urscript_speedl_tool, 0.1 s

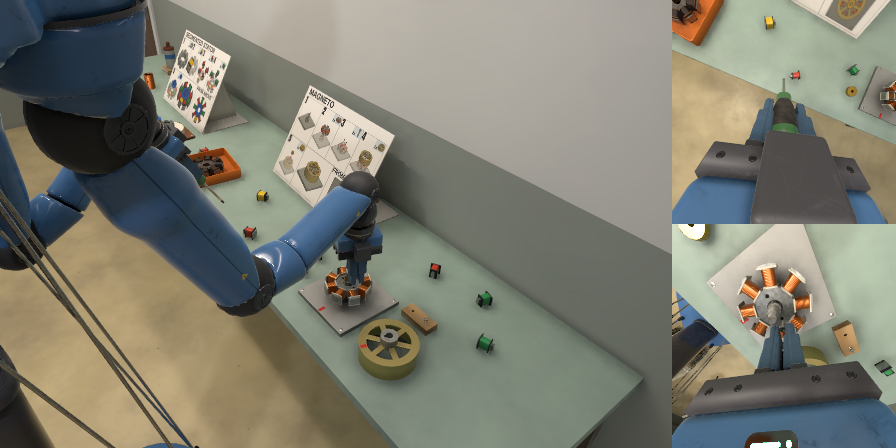R 49 742 826, 0 100 0, 96 0 27, 8. L -336 594 1026, 34 85 40, 76 0 -65, 30. Base. Camera 836, 0 59 81, 100 -1 0

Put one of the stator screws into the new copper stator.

speedl(in_tool([0.018, 0.000, 0.018, 0.00, 0.00, 0.00]), a=5) # right
rq_move(238) # right
speedl(in_tool([0.000, 0.000, 0.000, 0.00, 0.00, 0.00]), a=5) # left
rq_move(254) # left
set_base([0.000, 0.000, 0.00])
